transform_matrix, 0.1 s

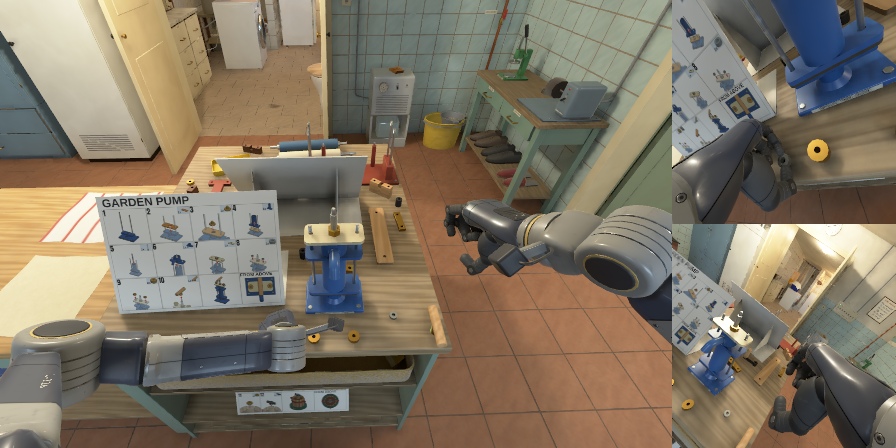R 469 -200 331, 25 18 -95, 91 27 30, 20, tips 17 22 106, 17 71 108, 6 43 74, -10 40 66, -21 39 60. L 468 110 1, 0 0 -100, -93 -36 0, 7, tips 18 -31 106, 18 -62 108, 6 -45 63, -10 -42 57, -22 -42 51. Base. Head 0 43. Camera 116 -1 716, 73 0 -68, 0 -100 0
right matrix: -0.315 0.915 0.253 0.469 0.944 0.274 0.184 -0.200 0.099 0.297 -0.950 0.331; gripper: 0.020; thumb: 0.017 0.022 0.106; index: 0.017 0.071 0.108; middle: 0.006 0.043 0.074; ring: -0.010 0.040 0.066; little: -0.021 0.039 0.060
left matrix: 0.364 -0.931 -0.003 0.468 -0.931 -0.364 -0.002 0.110 0.000 0.004 -1.000 0.001; gripper: 0.007; thumb: 0.018 -0.031 0.106; index: 0.018 -0.062 0.108; middle: 0.006 -0.045 0.063; ring: -0.010 -0.042 0.057; little: -0.022 -0.042 0.051
base: 0.000 0.000 0.000
head: 0.001 0.750

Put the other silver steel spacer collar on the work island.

right thumb: 0.016 0.021 0.106; index: 0.016 0.072 0.108
left matrix: 0.363 -0.932 -0.003 0.468 -0.932 -0.363 -0.002 0.110 0.000 0.004 -1.000 -0.005; gripper: 0.000; thumb: 0.018 -0.033 0.105; index: 0.019 -0.058 0.106; ring: -0.010 -0.041 0.057; little: -0.021 -0.042 0.051
